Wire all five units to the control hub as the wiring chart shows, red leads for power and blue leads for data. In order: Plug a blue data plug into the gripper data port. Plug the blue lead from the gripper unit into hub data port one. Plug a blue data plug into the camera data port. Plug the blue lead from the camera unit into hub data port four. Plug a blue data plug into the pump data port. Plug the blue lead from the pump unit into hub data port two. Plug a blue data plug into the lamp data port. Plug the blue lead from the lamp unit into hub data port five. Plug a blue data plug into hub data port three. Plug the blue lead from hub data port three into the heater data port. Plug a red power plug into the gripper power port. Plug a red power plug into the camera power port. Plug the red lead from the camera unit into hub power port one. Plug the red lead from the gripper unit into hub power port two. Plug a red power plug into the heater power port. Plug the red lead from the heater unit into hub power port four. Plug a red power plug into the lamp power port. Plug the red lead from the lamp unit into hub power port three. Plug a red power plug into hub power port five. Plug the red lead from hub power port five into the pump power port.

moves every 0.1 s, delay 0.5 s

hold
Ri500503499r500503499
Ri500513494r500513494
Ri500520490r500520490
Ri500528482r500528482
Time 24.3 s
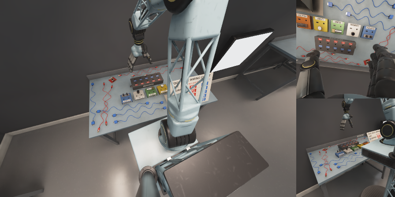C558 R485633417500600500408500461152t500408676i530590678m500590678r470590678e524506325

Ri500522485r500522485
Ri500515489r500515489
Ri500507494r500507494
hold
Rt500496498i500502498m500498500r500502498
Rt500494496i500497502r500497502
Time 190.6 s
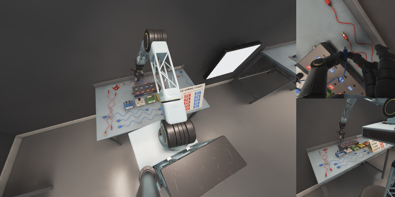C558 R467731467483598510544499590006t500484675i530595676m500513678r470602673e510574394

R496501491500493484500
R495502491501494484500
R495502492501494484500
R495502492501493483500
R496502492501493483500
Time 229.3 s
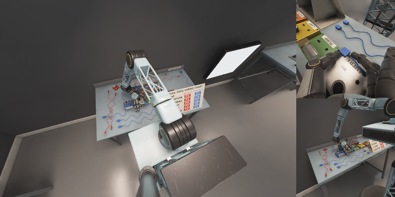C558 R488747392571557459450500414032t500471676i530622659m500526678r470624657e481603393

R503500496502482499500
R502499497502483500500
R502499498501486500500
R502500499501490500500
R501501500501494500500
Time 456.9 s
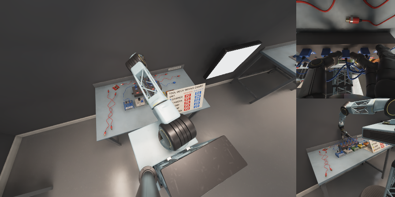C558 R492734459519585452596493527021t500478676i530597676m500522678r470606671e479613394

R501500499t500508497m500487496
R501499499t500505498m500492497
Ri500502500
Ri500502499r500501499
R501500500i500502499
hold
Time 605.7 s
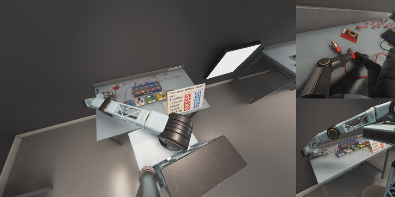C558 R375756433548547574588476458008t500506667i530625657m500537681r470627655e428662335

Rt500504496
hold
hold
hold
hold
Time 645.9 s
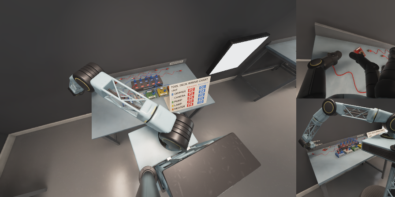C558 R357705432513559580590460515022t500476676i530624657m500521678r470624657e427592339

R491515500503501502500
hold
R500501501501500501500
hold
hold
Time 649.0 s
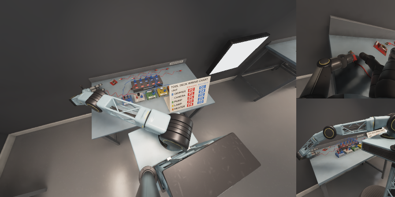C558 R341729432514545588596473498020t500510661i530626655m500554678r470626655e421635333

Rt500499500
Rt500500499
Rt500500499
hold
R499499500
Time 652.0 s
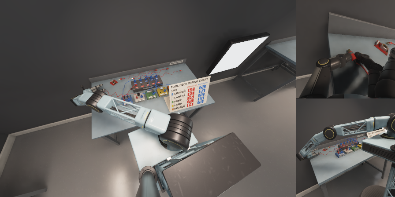C558 R342731433514545588596472499009t500505664i530626655m500537680r470626655e420636332

Rt500503498
Rt500504498
Rt500506498
hold
hold
Rm500486497
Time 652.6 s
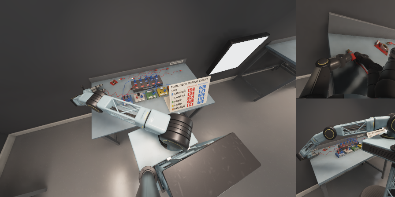C558 R341731433514545588596472499007t500506664i530626655m500536680r470626655e420637332

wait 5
R501502500
hold
R501501500
R501500500
R500498500
R500496500
R500495500
R501495500
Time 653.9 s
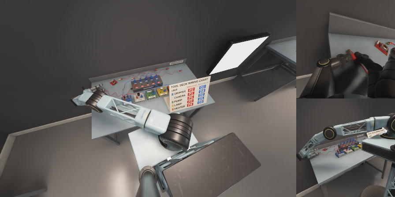C558 R341731433514545588596472499007t500507665i530626655m500537681r470626655e420636332

hold
R500498500
hold
hold
R503495500499498499500
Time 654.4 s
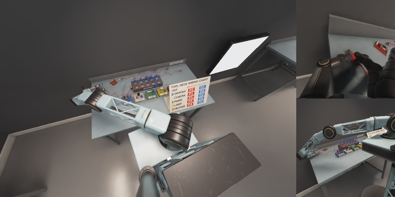C558 R342729433514545588596473499007t500507665i530626655m500537681r470626655e420634332

R506489500499497497500
R510482500499496494500
R512480499499495492500
R515476500499493492500
R517476500499493492500
R520477500499493491500e503457497
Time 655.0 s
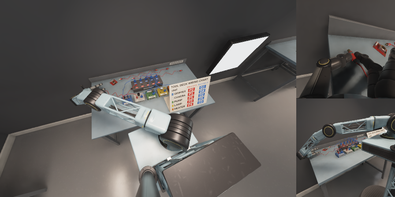C558 R343727433513546588596472501007t500507665i530626655m500537681r470626655e420631333

R522480500498493491500
R524481500498494491500
R527484500499494491500
R528485501499494491500
R528486500499493491500
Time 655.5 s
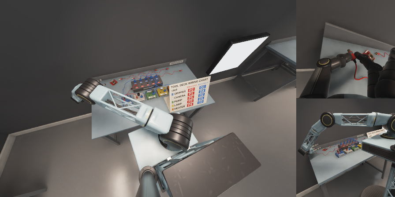C558 R349716432509545589590459512006t500507665i530626655m500536681r470626655e421610333

R528486500499493491500
R528487500499494491500e509473495
R528486500499494491500
R527486500499493491500
R528485501499494491500
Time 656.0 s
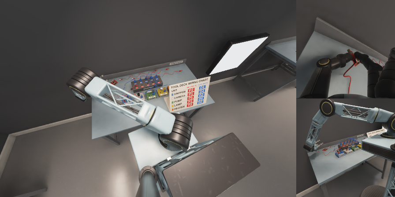C558 R363708432504546589580445525006t500507665i530626655m500536681r470626655e424590332

R528487501499494491500
R528487501499494491500
R528486501498493491500
R528485500498493491500
R528486500499493491500
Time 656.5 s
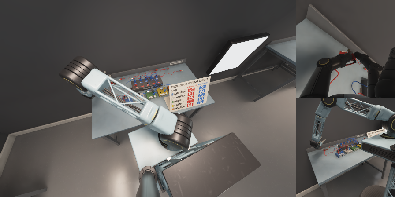C558 R378700432500547588565433536006t500507665i530626655m500536681r470626655e429574330

R528486500499494491500
R528486500499494491500e512480495
R528486501499493491500
R528487500499493491500
R528488501499493491500
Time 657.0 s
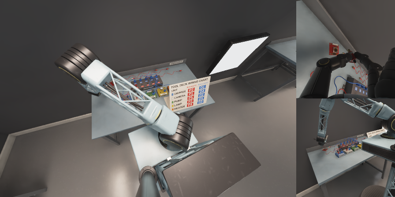C558 R392693432496549587548425545006t500507665i530626655m500536681r470626655e436561329

R528489501499493491500
R529493500499493491500
R530497500499493491500
R531500500498492490500
R531502500498492490500
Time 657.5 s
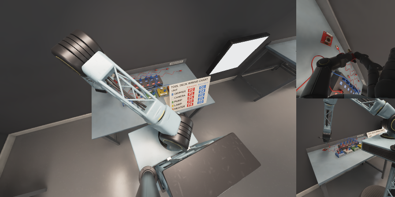C558 R407686432493551586529419551006t500507665i530626655m500536681r470626655e443550327

R531503500499492490500
R530504501499492490500
R530504500499492489500
R530504500498492489500
R530504500498492490500
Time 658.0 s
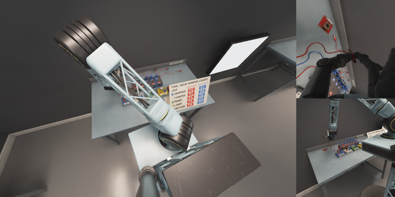C558 R423683432490555583506417556006t500507665i530626655m500536681r470626655e451542329

R531504501499491490500
R532505500499491490500
R531505500498492490500
R530504500498492490500
R530504500499492490500
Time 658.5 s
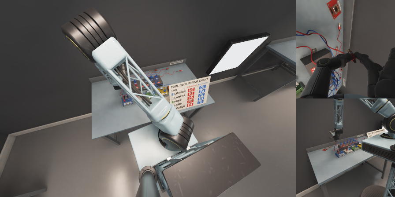C558 R439686432489559580481420556006t500507665i530626655m500536681r470626655e457539333

R531504501499492490500
R530504500498491489500
R530504500499491489500
R530504500499492490500
R530505501499492490500
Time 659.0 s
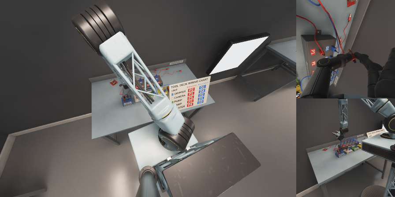C558 R453688432488563577460426554006t500507665i530626655m500536681r470626655e463536338

R528507501498492490500
R525511500498493491500
R521515500499495493500
R516520501500496494500
R513524501500496495500
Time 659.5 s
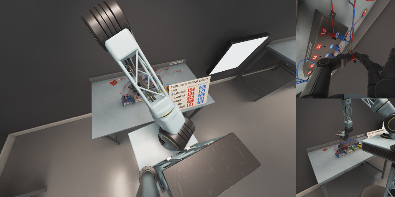C558 R469690432488566574438437546006t500507665i530626655m500536681r470626655e468536343

R511526500499496496500
R509524500499497496500
R507520500500498497500
R504515499500498498500
R503508499
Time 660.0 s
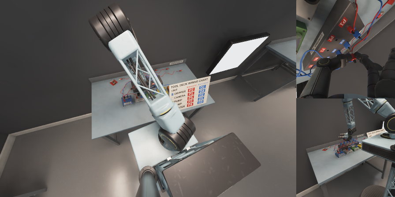C558 R482699432490569571423449539006t500507665i530626655m500536681r470626655e469540350

hold
hold
hold
hold
R500500500
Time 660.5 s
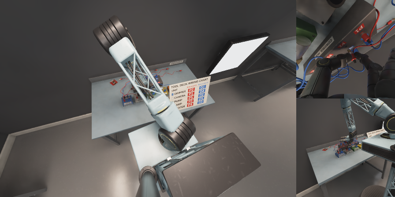C558 R486709432490571570419454535006t500507665i530626655m500536681r470626655e465551357

R499501500500500499500
R499503501
R499504501500500499500
R500504501
R500504500500500499500
R500503500
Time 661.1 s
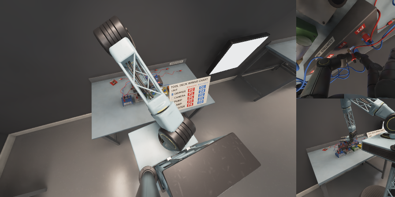C558 R486710432490571570419454535006t500507665i530626655m500536681r470626655e465551358

R500502500
R501502500
hold
R500501500
R500501500
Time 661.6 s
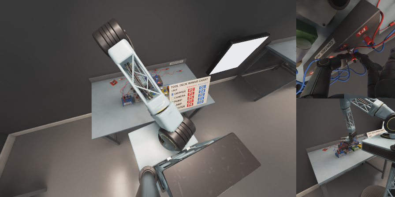C558 R486712432491571570418455535006t500507665i530626655m500536681r470626655e463553358

R500502500
R500502500
hold
R500502500
hold
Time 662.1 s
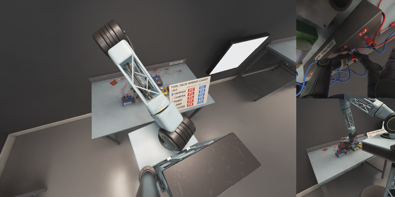C558 R486713432491571570418455535006t500507665i530626655m500536681r470626655e462554358

R500500500
hold
hold
hold
hold
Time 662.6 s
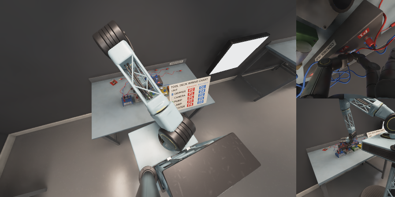C558 R486714432491571570418455535000t500510663i530626655m500525678r470626655e462555359

R500495500
R500491500
R500486500
R500482500
R500479500
R500477501
R501478500
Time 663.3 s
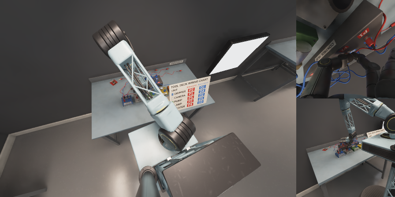C558 R486713432491571570418455535000t500510663i530626655m500525678r470626655e462555358

R501481500
R500485500
R500488500
R500493501
hold
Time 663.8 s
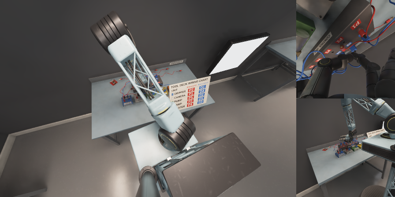C558 R486703432491571570418455535000t500510663i530626655m500525678r470626655e466545353

hold
R500500500
hold
hold
hold
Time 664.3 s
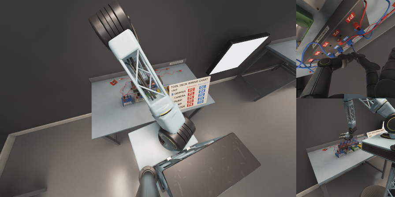C558 R486696432491571570418455535000t500510663i530626655m500525678r470626655e470539349

R500500501497499499500
R500500502494497498500
R501499504492495498500
R501499505489494497500
R500498506487493497500
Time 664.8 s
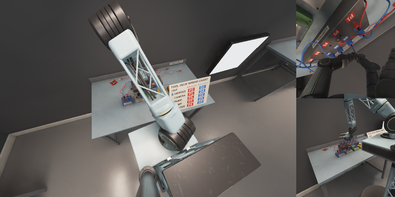C558 R486696432491571570418455535000t500510663i530626655m500525678r470626655e470539349

R500498506486493496500
R501498505487494497500
R501498505489495498500
R501498505491495498500
R501499504491495498500
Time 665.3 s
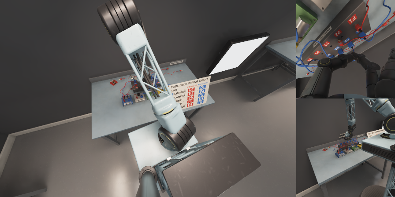C558 R486696434490579561414463534000t500511663i530626655m500525678r470626655e478534350

R500500503492496498500
R500499504492496498500
R500499504492496498500
R501499505490495498500
R500500505488494498500e544511521
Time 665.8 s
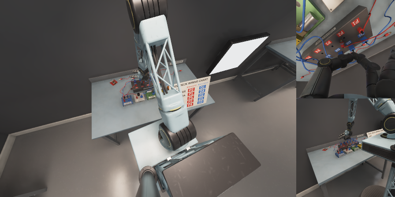C558 R486695436490591541408476531000t500511663i530626655m500525678r470626655e498529357

R500499507487493497500
R499499507486493497500
R499500506486493497500
R500500506487494497500
R500500505489495497500
